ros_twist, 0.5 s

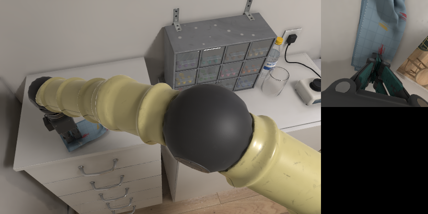R 953 -100 168, 0 1 -100, -88 47 1, 0. Camera 478 69 892, 33 -48 -81, -84 -54 -1

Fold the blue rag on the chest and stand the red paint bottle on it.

twist: {linear: {x: 0.003, y: -0.044, z: 0.079}, angular: {x: 0.00, y: 0.00, z: 0.01}}
gripper: {position: 0.022}
